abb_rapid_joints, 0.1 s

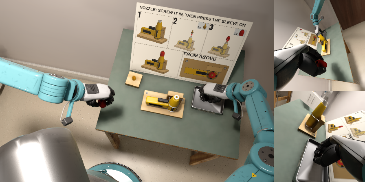R joints 82 42 -105 52 139 -55 -88, 562 -301 26, 0 0 -100, 26 97 0, 9, tips 15 32 124, 24 55 125, 6 58 125. L joints 90 46 -91 137 56 -62 48, 371 69 180, 0 0 -100, -64 77 0, 19, tips 15 -29 124, 24 -63 125, 6 -62 125. Torso joints 311. Base. Camera 157 -124 975, 34 11 -93, 31 -95 0
T_ROB_R: MoveAbsJ [82.5,41.7,-105.4,51.7,139.4,-54.5,-88.0], vmax, fine, tool0;
T_ROB_R: g_MoveTo 9.3;
T_ROB_R: Set_thumb [15.0,32.2,123.6];
T_ROB_R: Set_index [24.2,55.3,124.8];
T_ROB_R: Set_middle [5.6,57.9,124.7];
T_ROB_L: MoveAbsJ [90.1,46.1,-91.1,137.0,55.9,-62.4,47.6], vmax, fine, tool0;
T_ROB_L: g_MoveTo 19.2;
T_ROB_L: Set_thumb [15.4,-28.5,124.2];
T_ROB_L: Set_index [24.1,-63.0,125.1];
T_ROB_L: Set_middle [6.5,-62.4,125.4];
Set_torso [310.8];
Set_base [0.0,0.0,0.0];

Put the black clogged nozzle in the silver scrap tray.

T_ROB_R: MoveAbsJ [82.4,41.7,-105.4,51.6,139.4,-54.5,-88.1], vmax, fine, tool0;
T_ROB_R: g_MoveTo 0.0;
T_ROB_R: Set_thumb [15.0,35.2,122.6];
T_ROB_R: Set_index [24.2,54.3,124.8];
T_ROB_R: Set_middle [5.6,55.9,123.7];
T_ROB_L: MoveAbsJ [90.1,46.0,-91.1,136.9,55.9,-62.4,47.6], vmax, fine, tool0;
T_ROB_L: g_MoveTo 4.4;
T_ROB_L: Set_thumb [18.0,-48.4,118.2];
T_ROB_L: Set_index [21.7,-52.6,122.3];
T_ROB_L: Set_middle [6.1,-53.7,121.7];
Set_base [0.0,0.1,0.0];
